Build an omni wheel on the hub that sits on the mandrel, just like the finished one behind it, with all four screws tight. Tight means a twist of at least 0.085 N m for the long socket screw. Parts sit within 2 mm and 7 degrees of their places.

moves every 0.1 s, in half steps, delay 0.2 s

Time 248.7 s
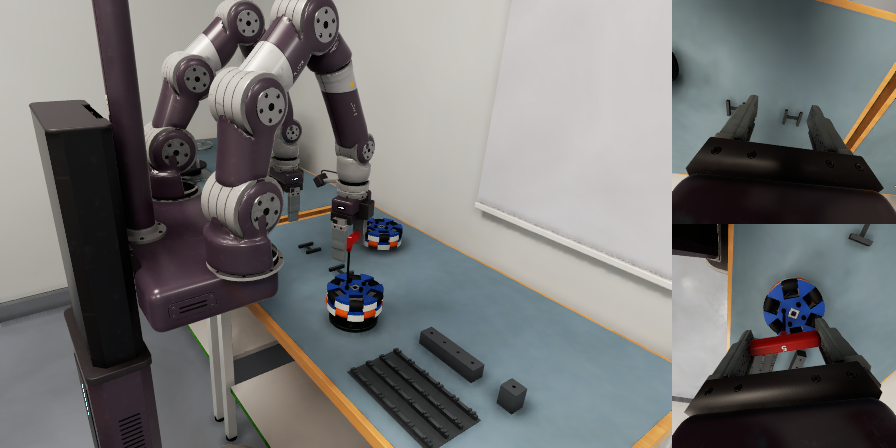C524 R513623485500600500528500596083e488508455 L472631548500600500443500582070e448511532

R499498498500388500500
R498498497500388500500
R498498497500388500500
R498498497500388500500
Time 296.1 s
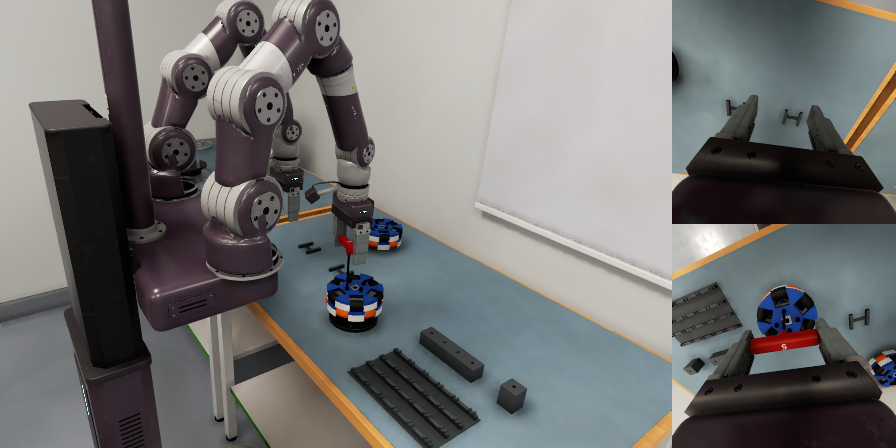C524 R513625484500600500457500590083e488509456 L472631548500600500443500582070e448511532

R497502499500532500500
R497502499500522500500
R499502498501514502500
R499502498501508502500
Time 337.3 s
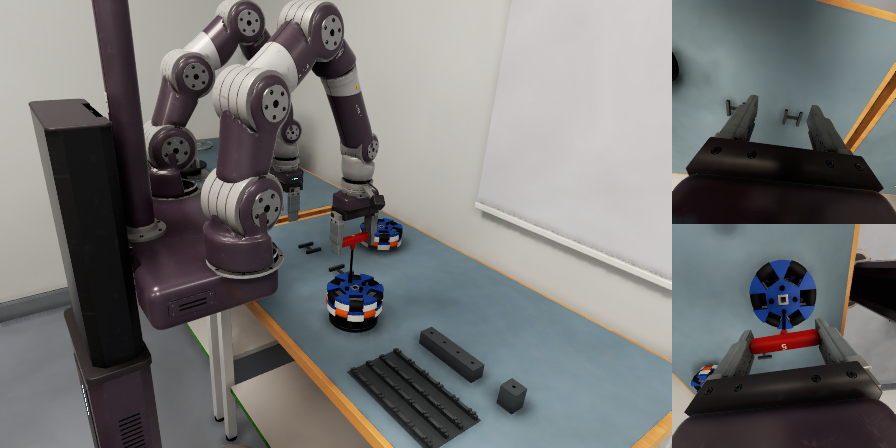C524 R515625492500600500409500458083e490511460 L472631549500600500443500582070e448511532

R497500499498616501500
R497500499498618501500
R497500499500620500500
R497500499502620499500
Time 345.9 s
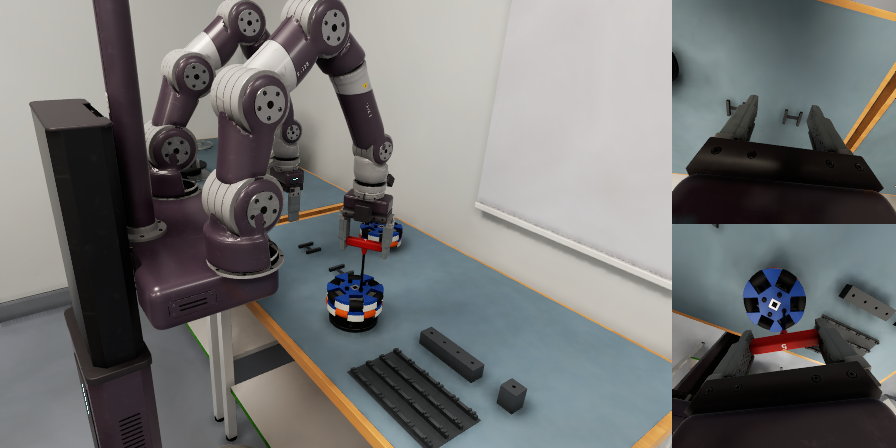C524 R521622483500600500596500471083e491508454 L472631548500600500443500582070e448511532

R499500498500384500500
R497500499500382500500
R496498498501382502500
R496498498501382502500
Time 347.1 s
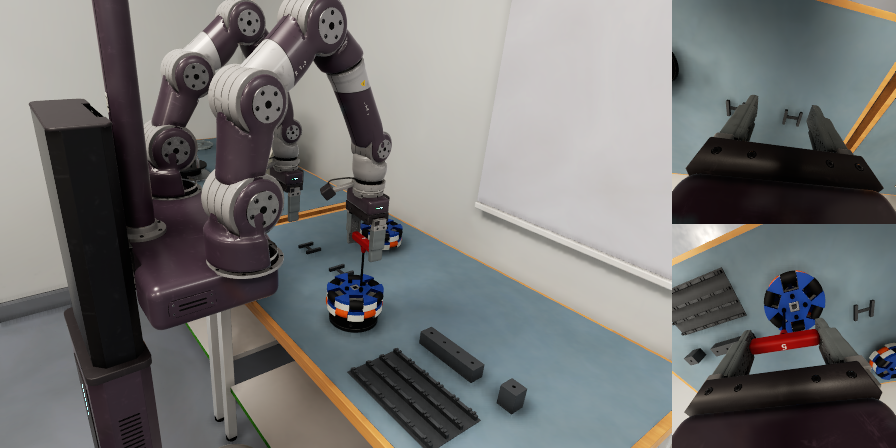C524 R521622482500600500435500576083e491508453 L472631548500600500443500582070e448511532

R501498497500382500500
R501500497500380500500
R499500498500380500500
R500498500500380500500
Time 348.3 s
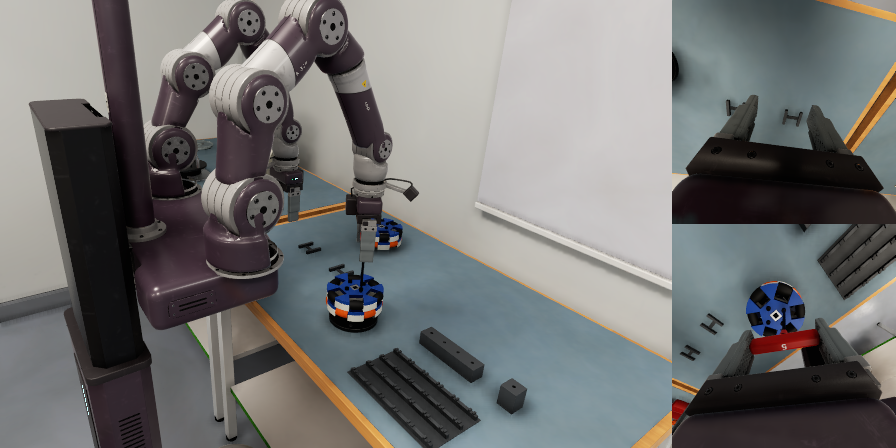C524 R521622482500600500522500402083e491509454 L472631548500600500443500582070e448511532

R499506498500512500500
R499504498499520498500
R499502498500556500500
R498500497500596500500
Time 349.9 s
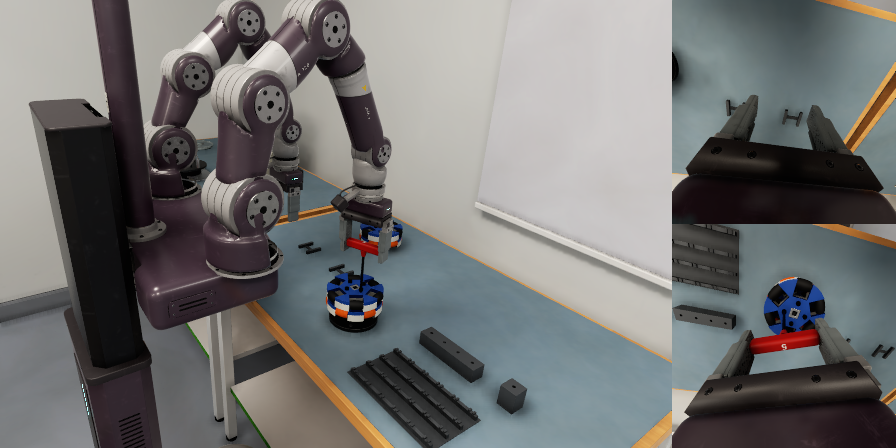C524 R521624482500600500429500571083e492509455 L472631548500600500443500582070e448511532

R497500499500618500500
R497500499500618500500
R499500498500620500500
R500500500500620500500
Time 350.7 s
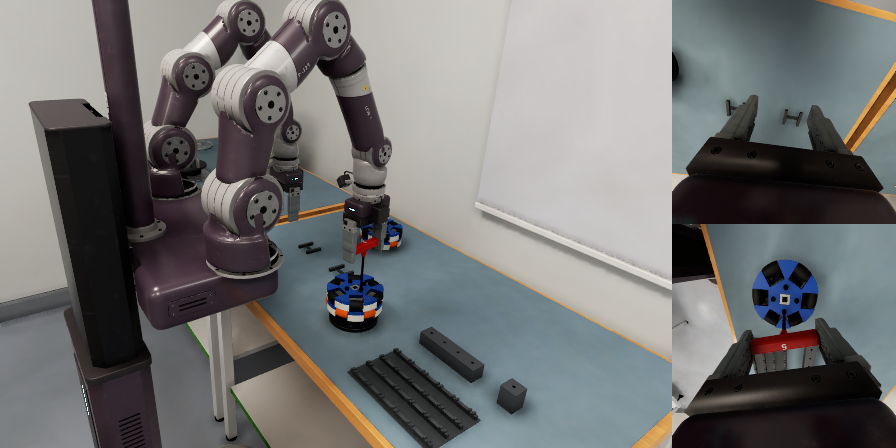C524 R521624483500600500584500554083e493509455 L472631548500600500443500582070e448511532

R499500498498620501500
R499502498498612501500
R499502498500570500500
R499502498500526500500
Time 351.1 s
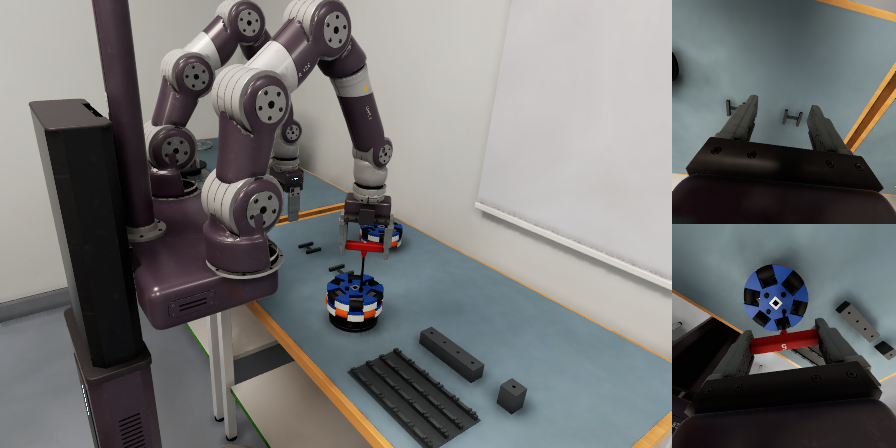C524 R521624483499600500596501470083e493510455 L472631548500600500443500582070e448511532

hold
hold
R497496499500492500500
R497490499500486500500
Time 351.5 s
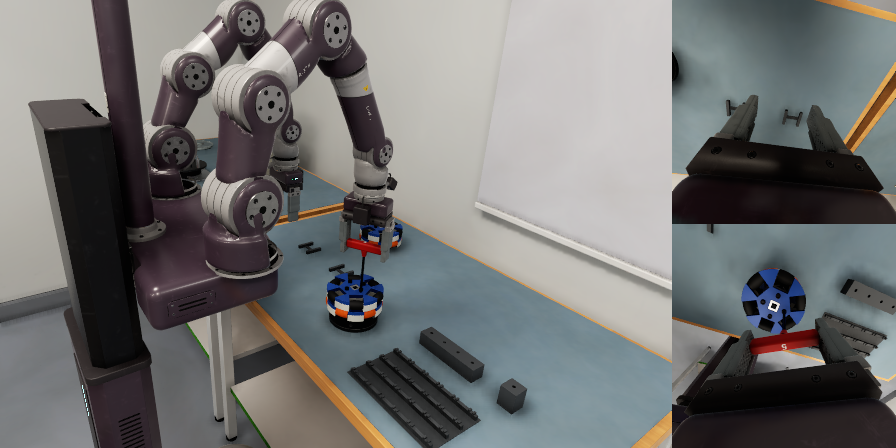C524 R521624483499600500591501459083e493510455 L472631548500600500443500582070e448511532

R497486499500484500500
R496484498502476499500
R496490498502440499500
R499496498500402500500
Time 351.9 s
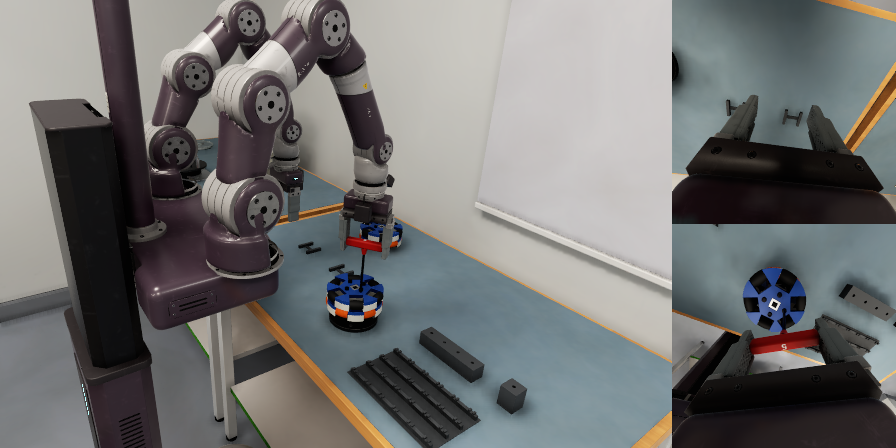C524 R521622483500600500596500471083e492508454 L472631548500600500443500582070e448511532

R499500498500386500500
R497498499500382500500
R497498499500380500500
R496498498501380502500
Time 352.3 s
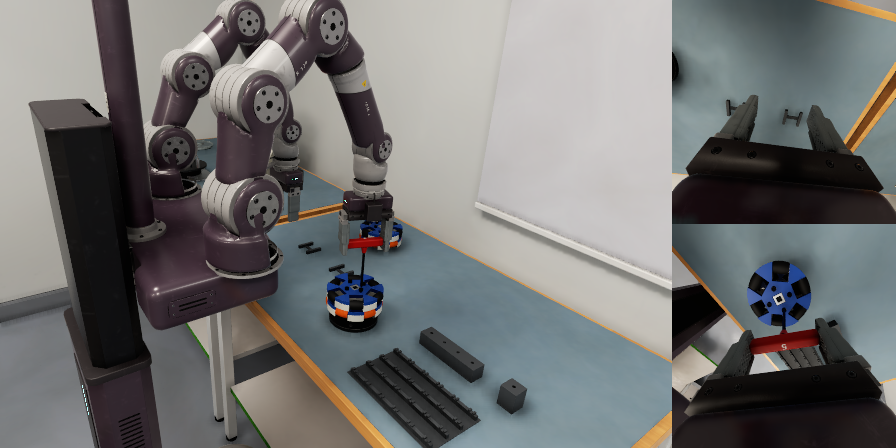C524 R521622483500600500588500548083e491508454 L472631549500600500443500582070e448511532

R498498497501382502500
R499498498500382500500
R499498498500380500500
R499498498500380500500
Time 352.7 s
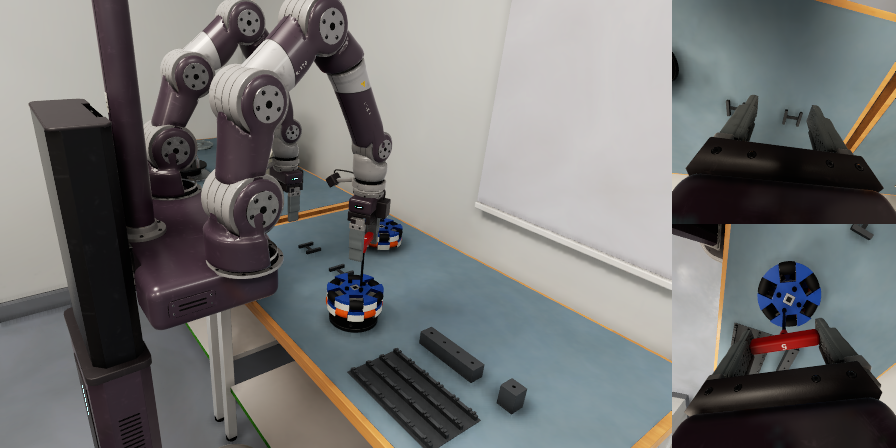C524 R521622482500600500518500598083e491508454 L472631548500600500443500582070e448511532

R498498497501382502500
R498500497501380502500
R499500498502380499500
R499498498502380499500
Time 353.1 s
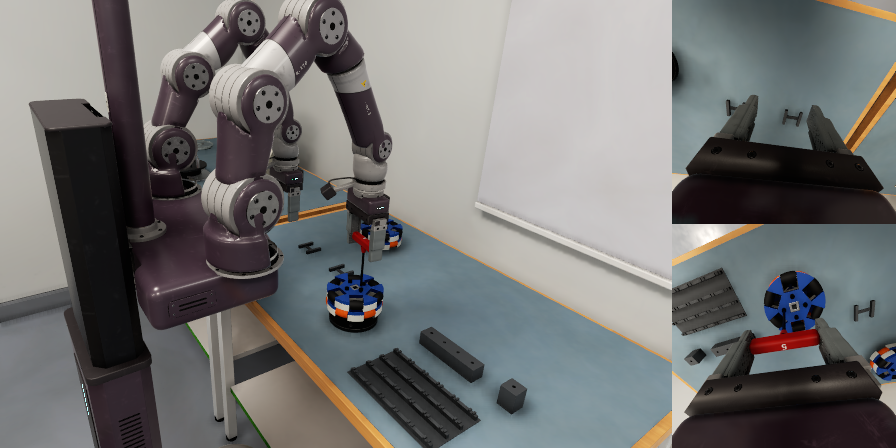C524 R521622482499600500435500576083e491508454 L472631548500600500443500582070e448511532

R499498498500380500500
R501498497500382500500
R499498498500380500500
R499498498502380499500
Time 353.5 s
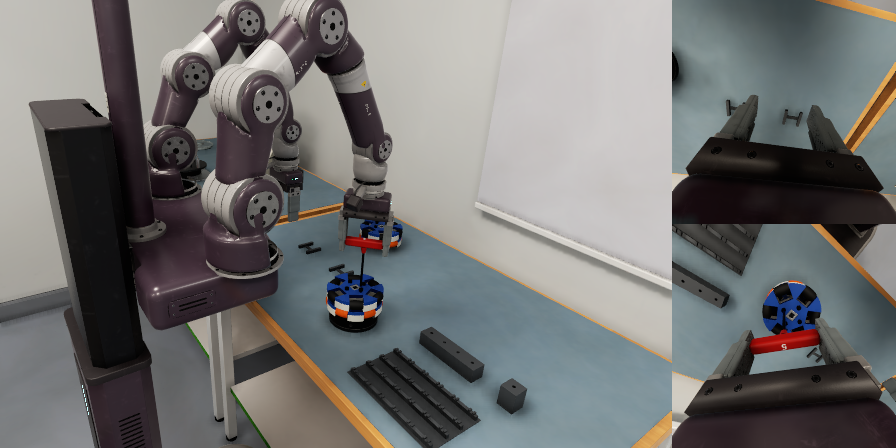C524 R521622482500600500400500497083e491508454 L472631548500600500443500582070e448511532

R500498500502380499500
R500498500500380500500
R499498498500380500500
R499498498502380499500
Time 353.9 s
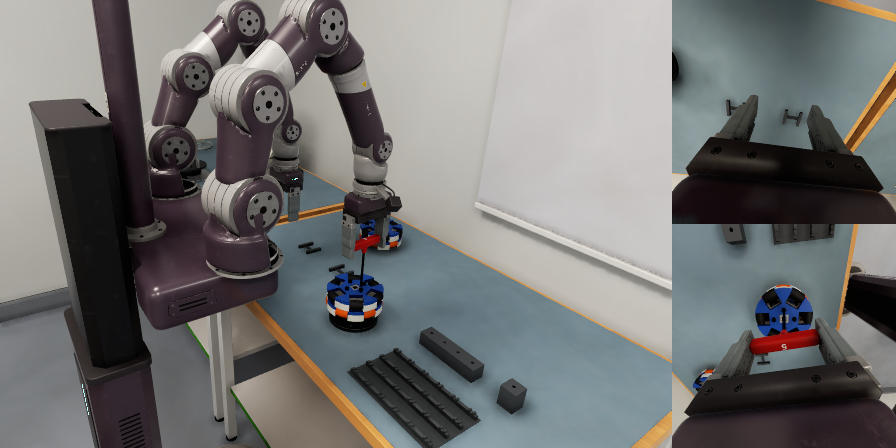C524 R521622482500600500440500420083e491508454 L472631548500600500443500582070e448511532

R500500500502382499500
R498504501500390500500
R497506499
R499508498500492500500
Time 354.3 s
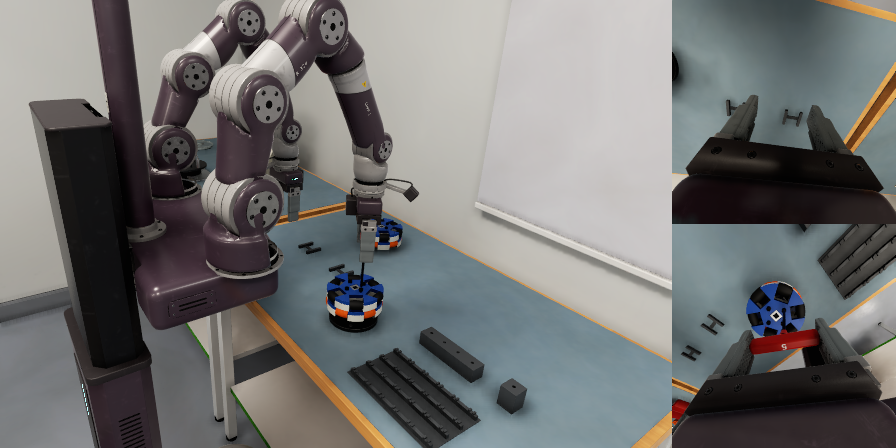C524 R521622482500600500522500402083e492509454 L472631548500600500443500582070e448511532

R499506498502512499500
R499504498502518499500
R499500498500554500500
R499498498500596500500
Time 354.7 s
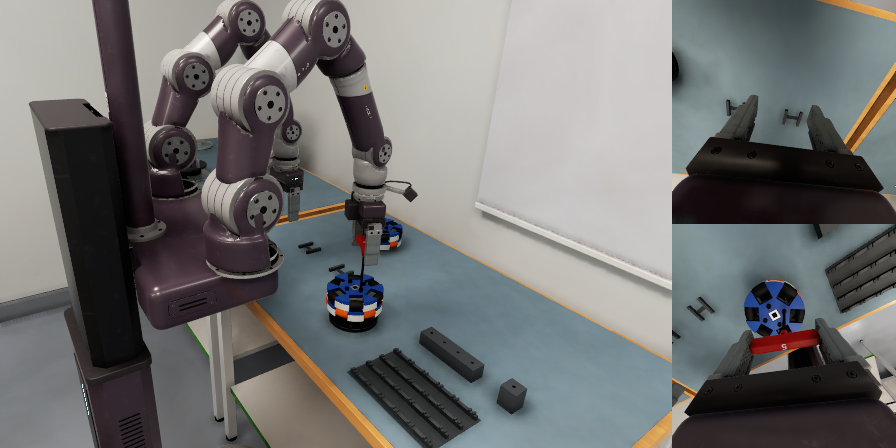C524 R521624482500600500521500402083e492509455 L472631548500600500443500582070e448511532

R498498497500616500500
R498498497498618501500
R497498499498618501500
R496500498498620501500
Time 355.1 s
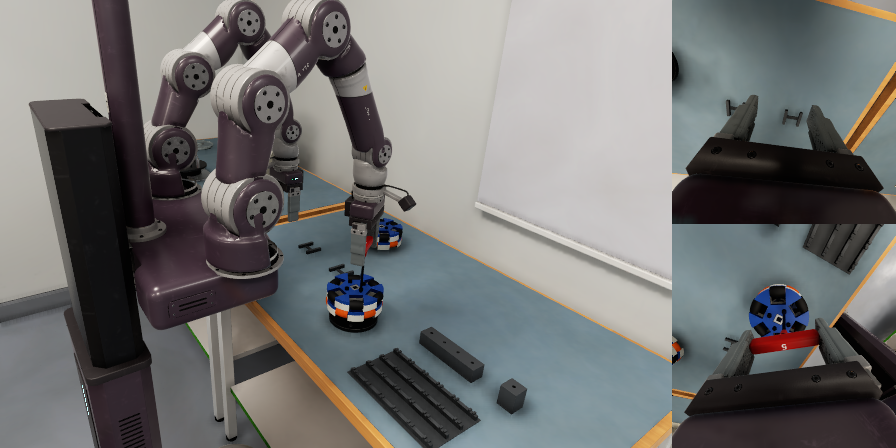C524 R521624482500600500446500416083e492509455 L472631548500600500443500582070e448511532

R496500498500620500500
R496498498500620500500
R497498499498620501500
R497498499498618501500
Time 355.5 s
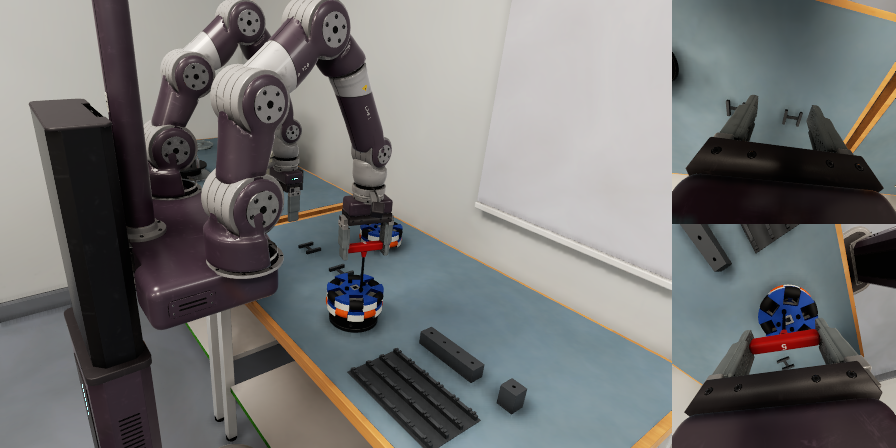C524 R521624482500600500401501490083e492509455 L472631548500600500443500582070e448511532

R497498499500618500500
R497498499500620500500
R497498499500620500500
R497498499500620500500
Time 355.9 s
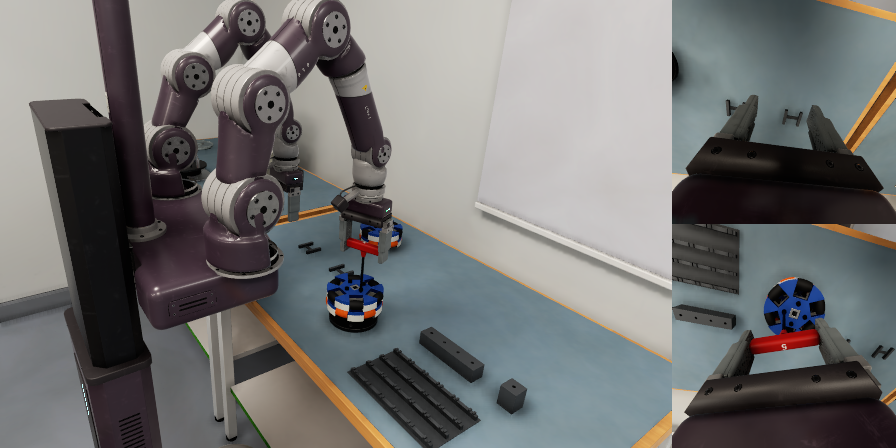C524 R521624482500600500429500571083e492509455 L472631548500600500443500582070e448511532

R497498499500620500500
R498500501500618500500
R500500500500618500500
R499500498500620500500
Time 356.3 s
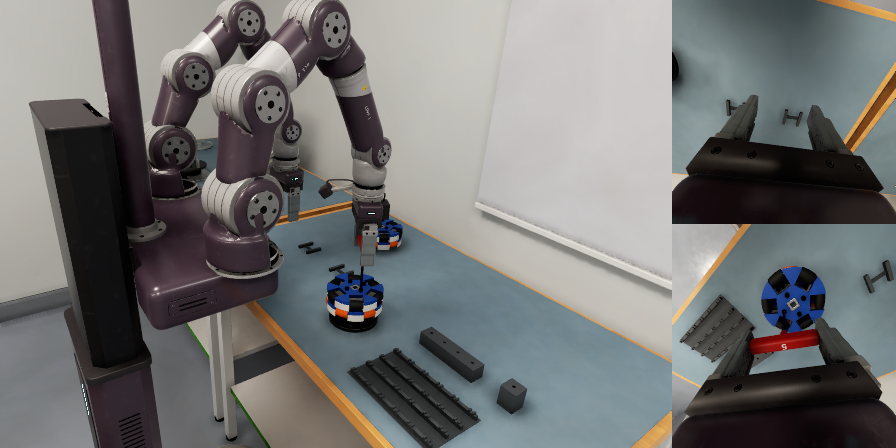C524 R521624482500600500510500599083e492510455 L472631548500600500443500582070e448511532

R499498498500620500500
R499498498500620500500
R499498498500620500500
R499500498499620498500
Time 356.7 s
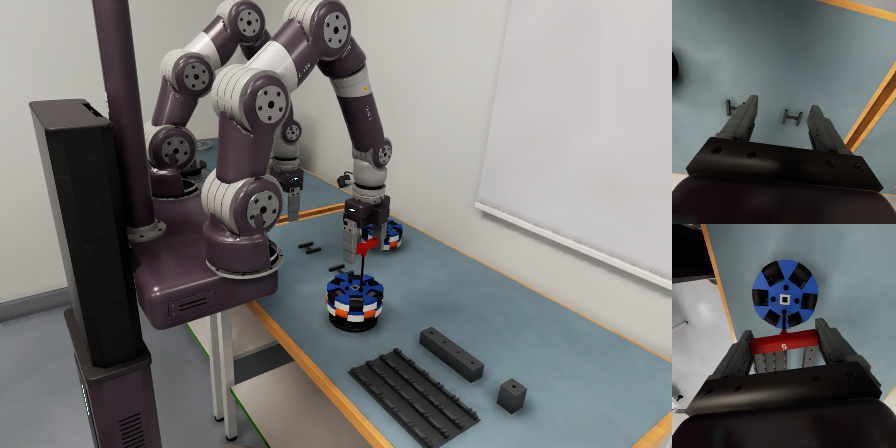C524 R521624483499600500584500554083e493510455 L472631549500600500443500582070e448511532

R499500498497620499500
R499502498498612501500
R499502498500570500500
R499502498500526500500
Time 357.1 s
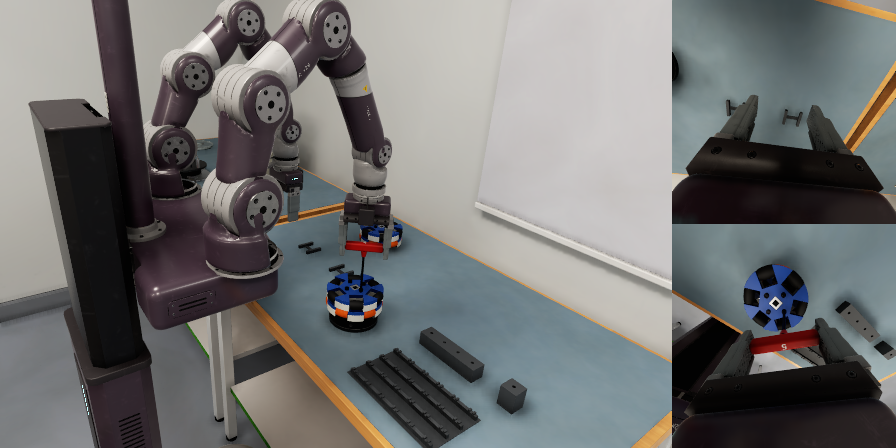C524 R521624483500600500596500470083e493510455 L472631549500600500443500582070e448511532

hold
hold
R497496499500492500500
R497490499500486500500
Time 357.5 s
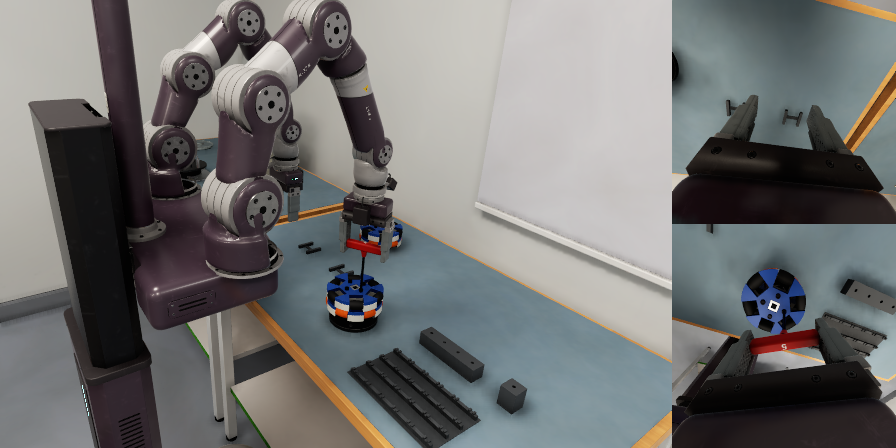C524 R521624483500600500591500459083e493510455 L472631548500600500443500582070e448511532

R499484498500484500500
R499484498500476500500
R496492498500440500500
R497496499502402499500
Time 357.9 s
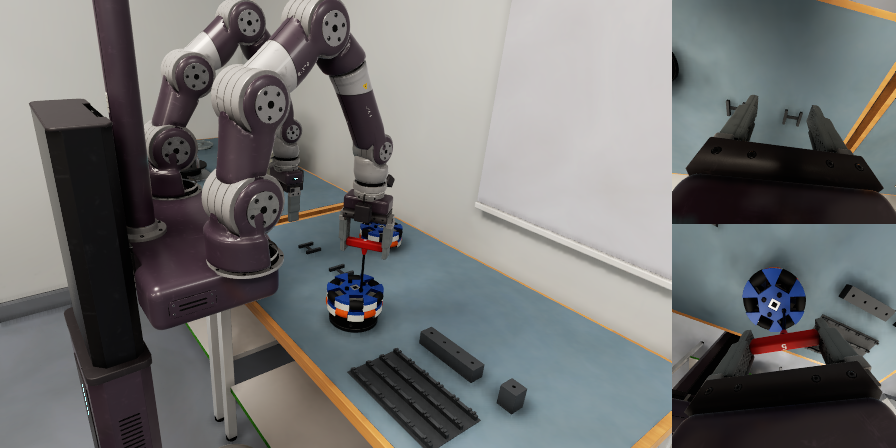C524 R521622482500600500596500471083e492509454 L472631548500600500443500582070e448511532

R497498499503384501500
R497498499501382502500
R496500498500382500500
R498498497500382500500
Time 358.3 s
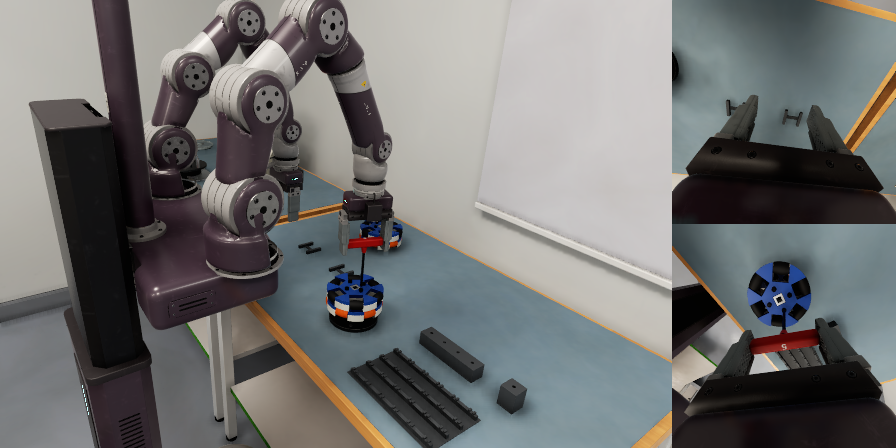C524 R521622483500600500588500548083e491508454 L472631548500600500443500582070e448511532

R499498498500382500500
R499498498500380500500
R496500498500380500500
R498498497501380502500
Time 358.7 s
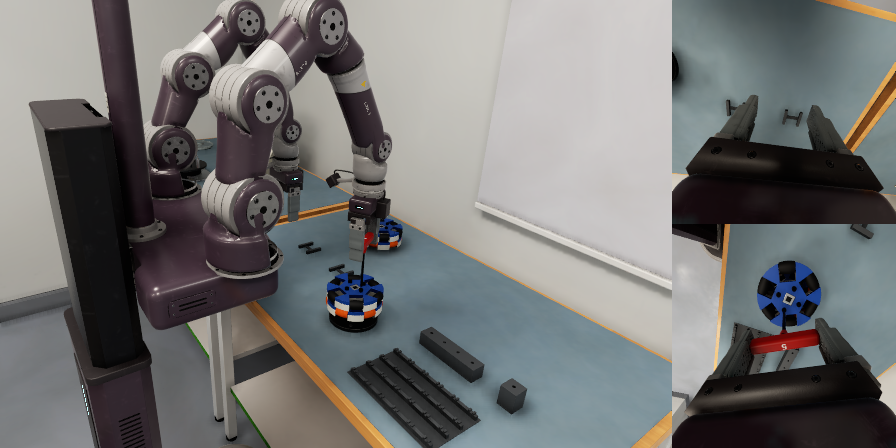C524 R521622482500600500518500598083e491508454 L472631548500600500443500582070e448511532

R499498498501380502500
R499498498500382500500
R499498498502380499500
R499498498502380499500
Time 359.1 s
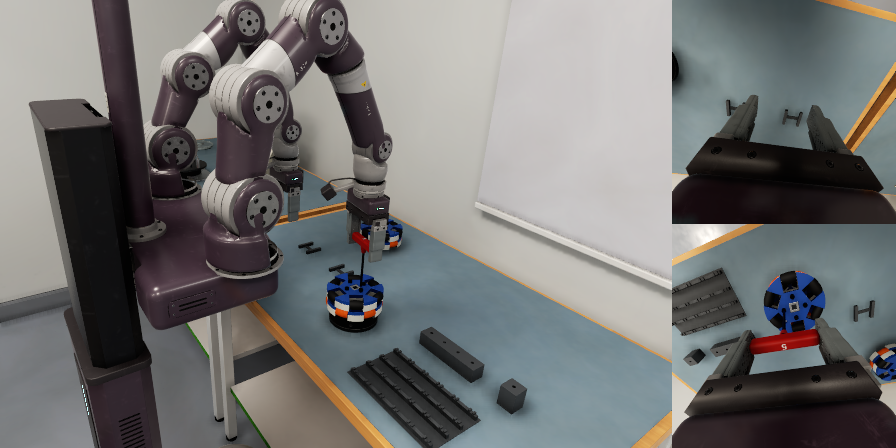C524 R521622482500600500435500576083e491508454 L472631548500600500443500582070e448511532

R501498497500380500500
R501498497500382500500
R499498498500380500500
R499498498500380500500
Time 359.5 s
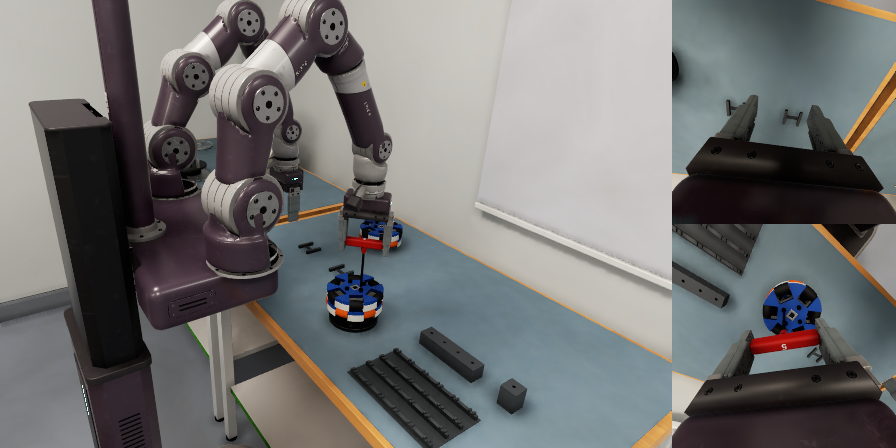C524 R521622482500600500400500497083e491508454 L472631548500600500443500582070e448511532

R499498498502380499500
R500498500502380499500
R500498500500382500500
R499500498500382500500
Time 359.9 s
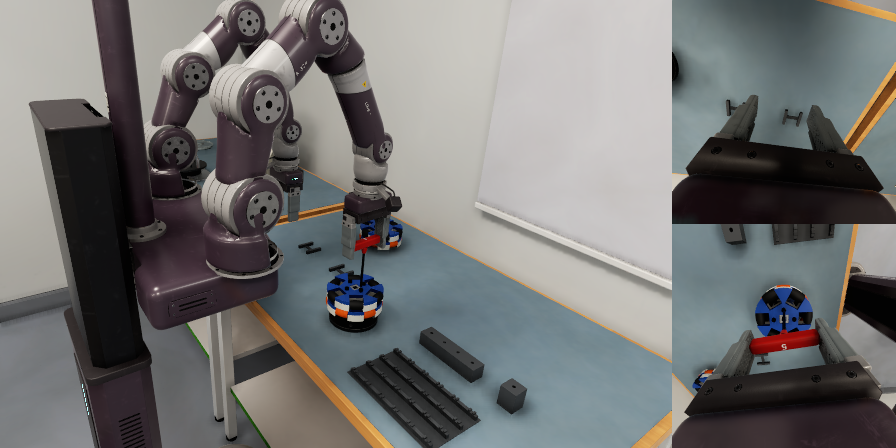C524 R521622482500600500440500420083e491508454 L472631548500600500443500582070e448511532

R499502498502380499500
R498504501502388499500
R498506501
R499506498500492500500
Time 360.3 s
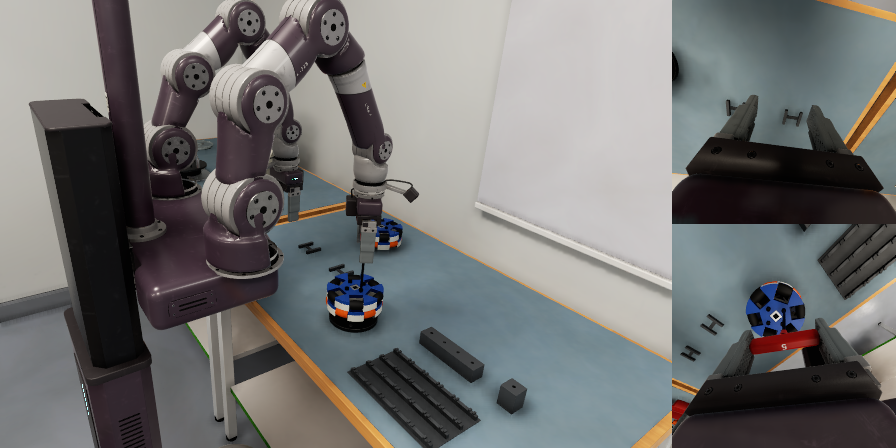C524 R521623482500600500522500402083e492509454 L472631548500600500443500582070e448511532

R499504498500512500500
R499504498500518500500
R499502498500554500500
R498500497500596500500
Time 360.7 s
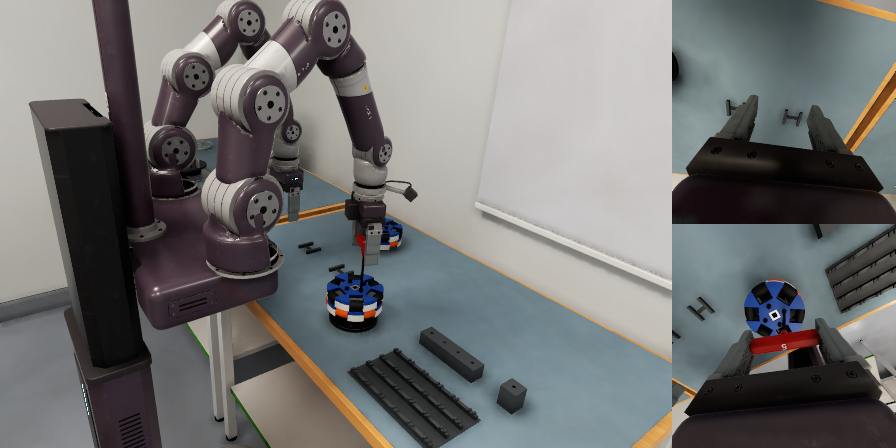C524 R521624482500600500516500401083e493510455 L472631548500600500443500582070e448511532

R498498497500616500500
R498498497498618501500
R497498499498618501500
R496498498498620501500
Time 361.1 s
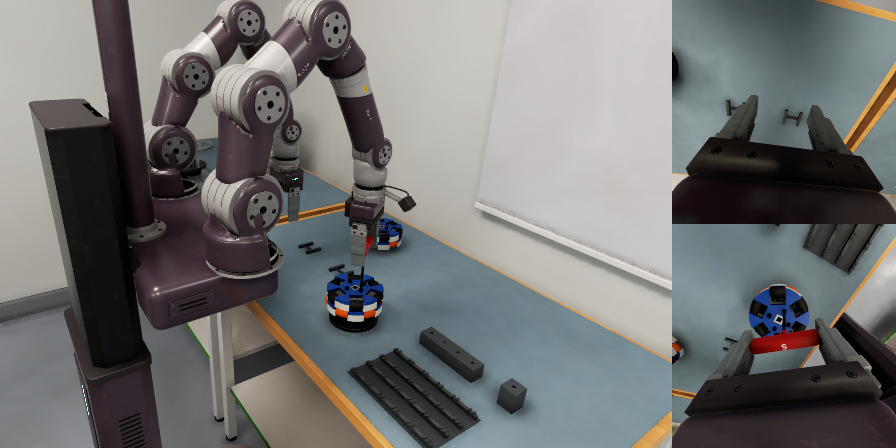C524 R521624482500600500446500416083e493510455 L472631548500600500443500582070e448511532

R496498498500620500500
R496498498500620500500
R497498499498618501500
R497498499498620501500
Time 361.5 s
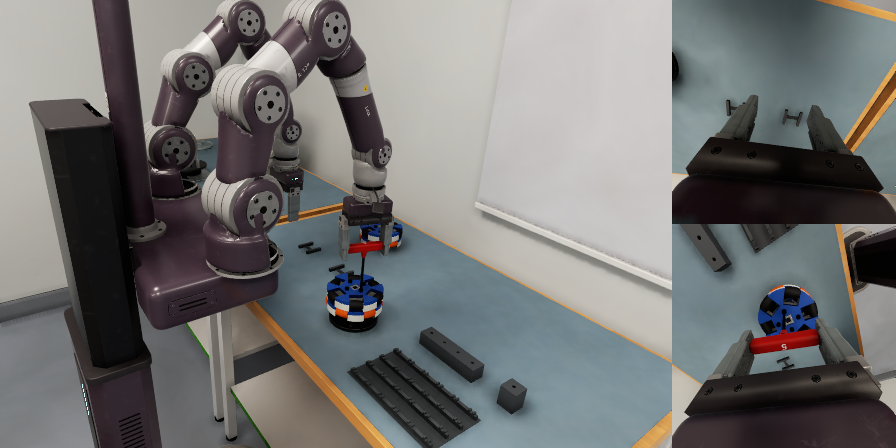C524 R521624482500600500401500489083e492509455 L472631548500600500443500582070e448511532

R497498499500620500500
R497498499500618500500
R497498499500620500500
R497498499500620500500
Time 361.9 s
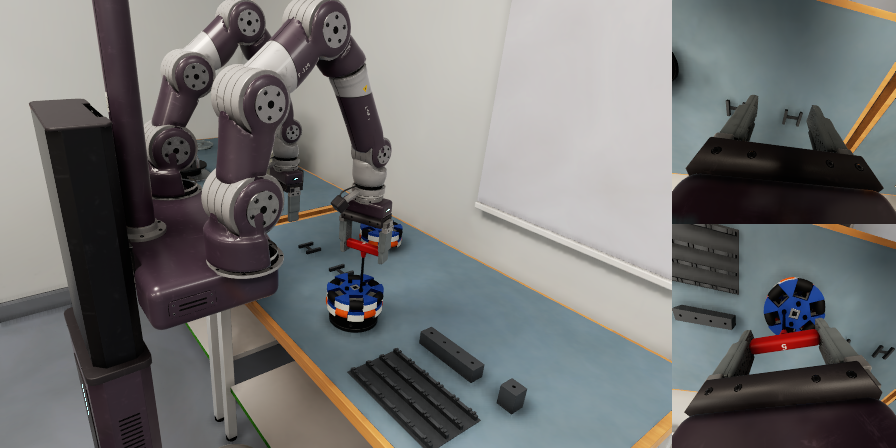C524 R521624482500600500429500570083e492510455 L472631548500600500443500582070e448511532

R498498501500620500500
R498498501500620500500
R500498500500620500500
R499498498500620500500
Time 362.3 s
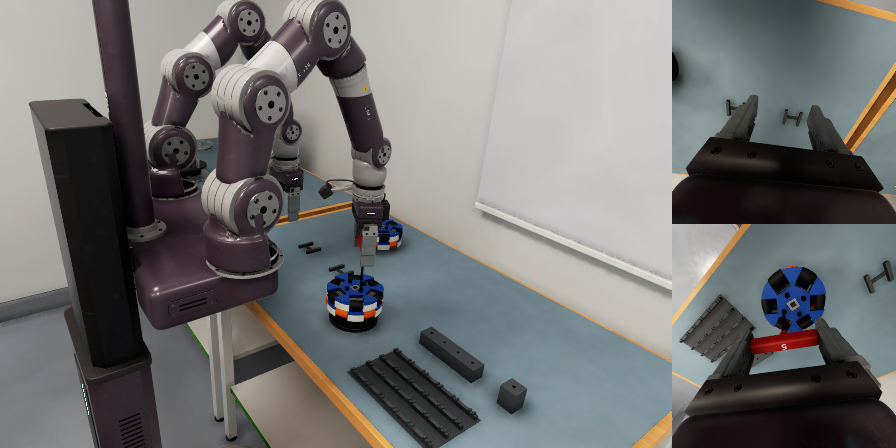C524 R521624482500600500511500599083e493510455 L472631548500600500443500582070e448511532

R499498498500620500500
R499498498499618498500
R499498498499618498500
R499500498500618500500
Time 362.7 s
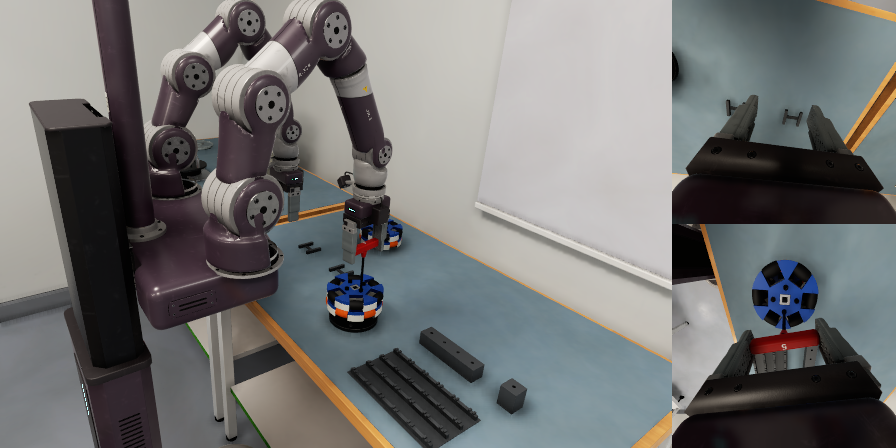C524 R521624483500600500584500554083e493510455 L472631548500600500443500582070e448511532

R499500498500620500500
R499502498500612500500
R499502498500572500500
R499502498500526500500
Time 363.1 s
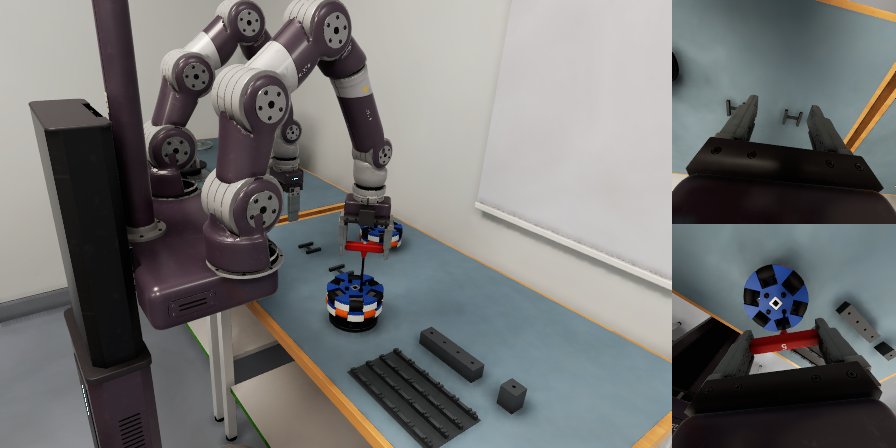C524 R521625482500600501596500471083e493510455 L472631548500600500443500582070e448511532

hold
hold
hold
R497496499500494500500
R497490499500486500500
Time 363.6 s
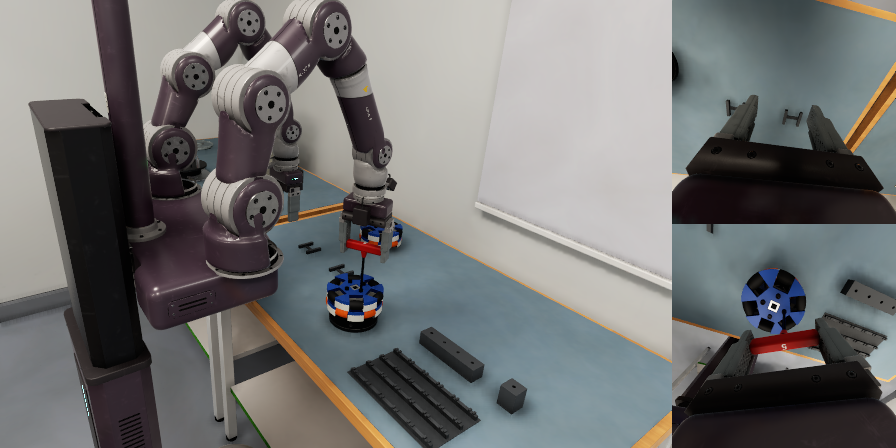C524 R521625482500600501592500460083e493510455 L472631548500600500443500582070e448511532

R499486498500482500500
R499486498500476500500
R497490499500442500500
R497496499500404500500
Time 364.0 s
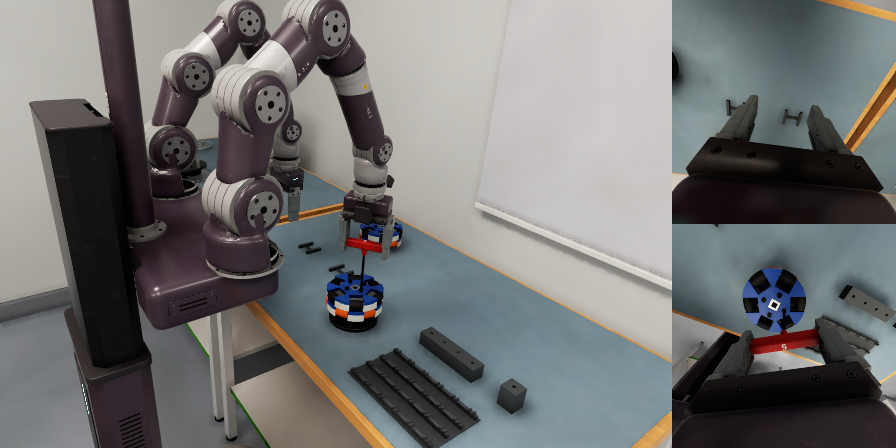C524 R521623482500600500596500472083e492509454 L472631548500600500443500582070e448511532

R497498499500384500500
R497498499500380500500
R496498498501382502500
R496498498501382502500
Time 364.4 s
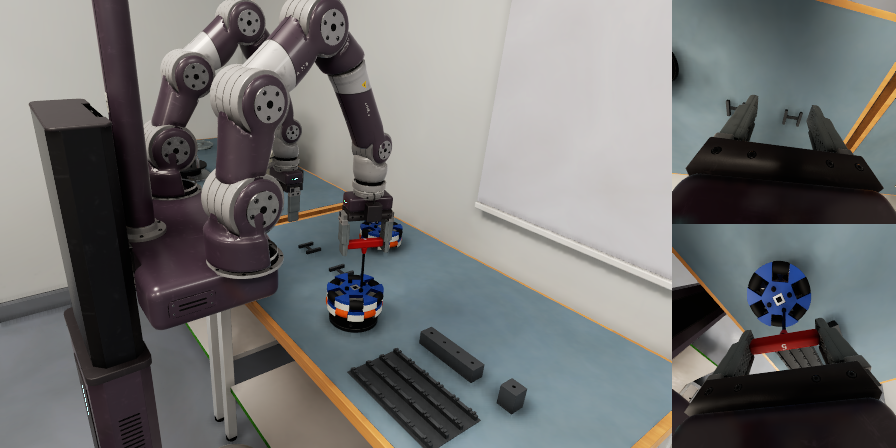C524 R521622483500600500582500558083e491508454 L472631549500600500443500582070e448511532

R498498497500382500500
R499498498500380500500
R499500498501380502500
R499500498501380502500
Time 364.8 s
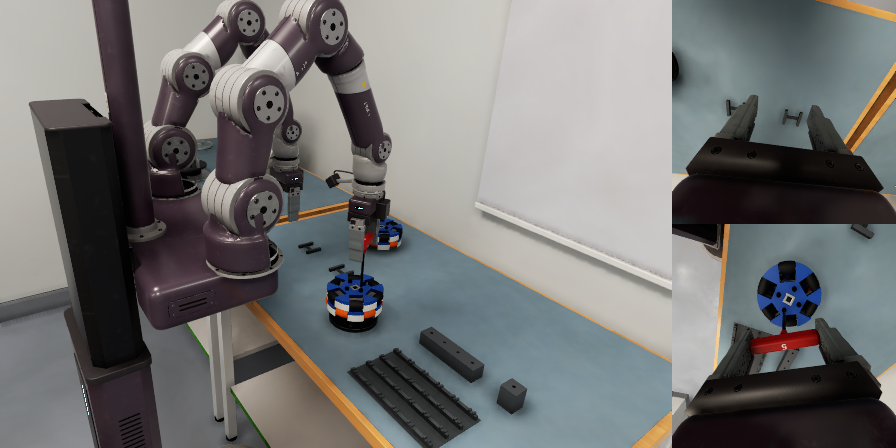C524 R521622482500600500518500598083e491508454 L472631548500600500443500582070e448511532

R498498497502382499500
R498498497502380499500
R498498497500380500500
R499498498500380500500
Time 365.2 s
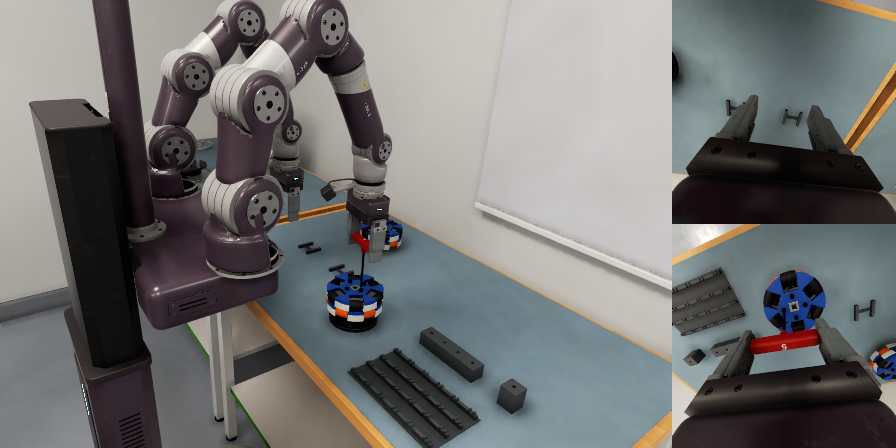C524 R521622482500600501435500576083e491508454 L472631548500600500443500582070e448511532

R499498498500380500500
R501498497500380500500
R501498497500380500500
R500498500502382499500
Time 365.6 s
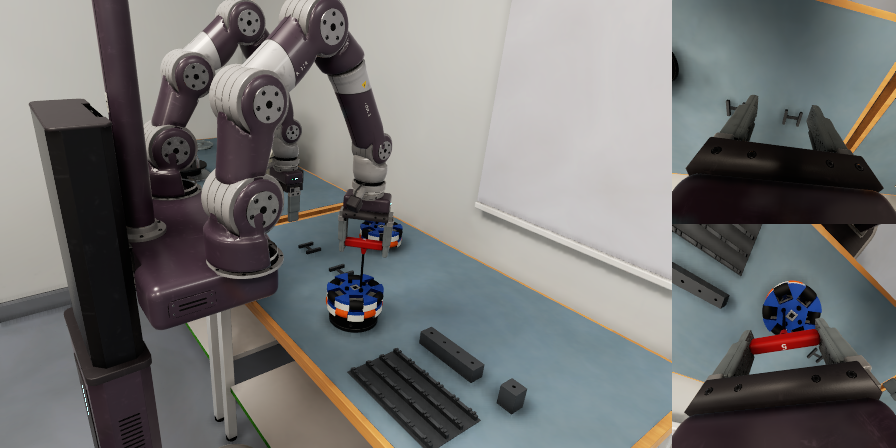C524 R521622482500600500400500497083e492508454 L472631548500600500443500582070e448511532

R500498500502380499500
R499498498500380500500
R499498498500380500500
R500498500502380499500
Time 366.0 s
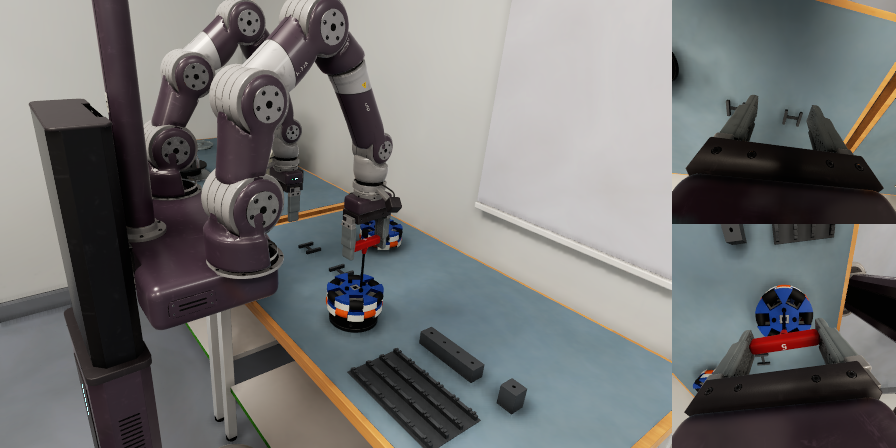C524 R521622482500600500440500420083e492509454 L472631548500600500443500582070e448511532

R498502501502380499500
R497504499500390500500
R499506498500440500500
R499506498500492500500
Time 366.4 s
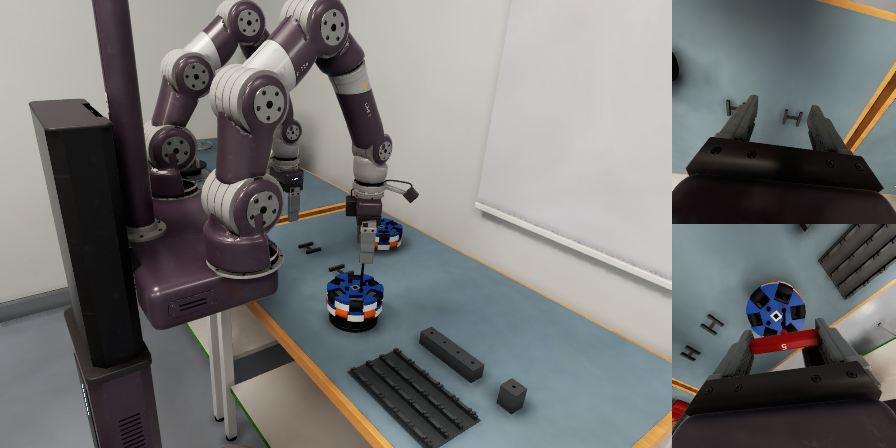C524 R521623482500600500522500402083e492509454 L472631548500600500443500582070e448511532

R499506498500512500500
R499504498500520500500
R499502498500556500500
R499500498500596500500
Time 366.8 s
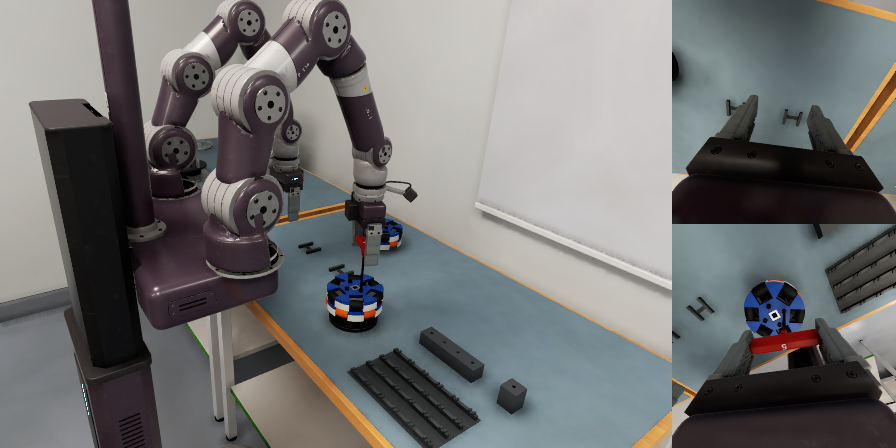C524 R521624482500600500520500402083e493510455 L472631549500600500443500582070e448511532

R498500497500614500500
R496498498500618500500
R496498498498620501500
R497498499498618501500
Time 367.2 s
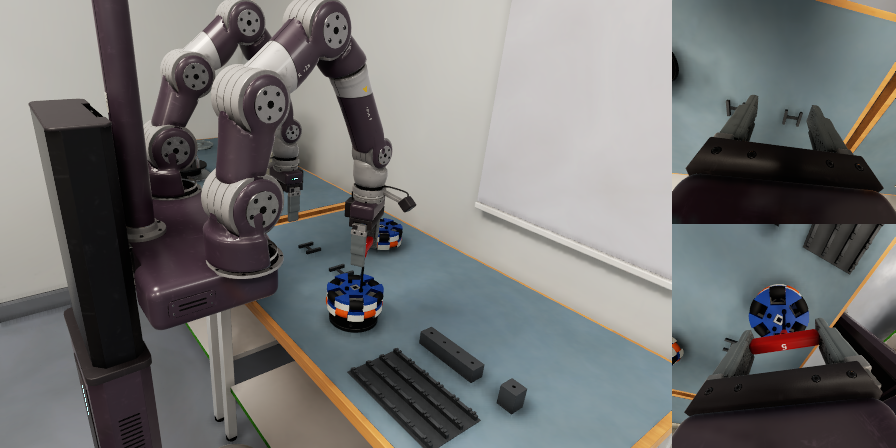C524 R521625482500600501445501416083e493510455 L472631548500600500443500582070e448511532

R497500499498618501500
R496500498500618500500
R496500498500620500500
R497500499500620500500
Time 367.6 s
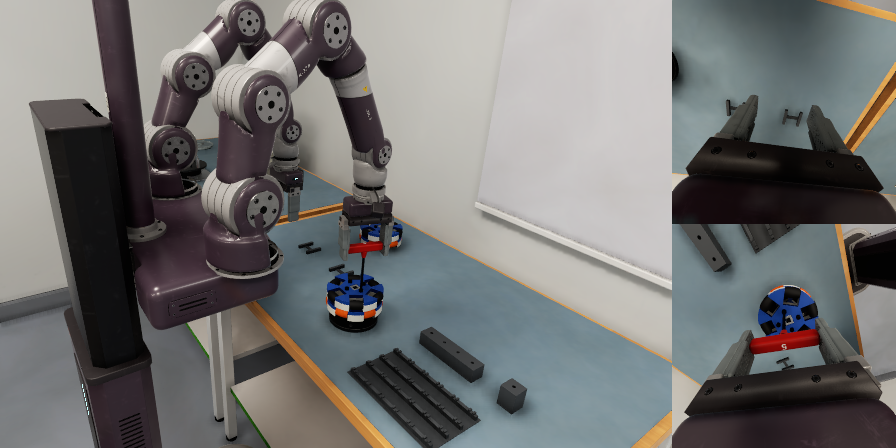C524 R521625482500600500401500489083e493510455 L472631548500600500443500582070e448511532

R497498499499620503500
R497498499500620500500
R497498499500620500500
R497498499500620500500
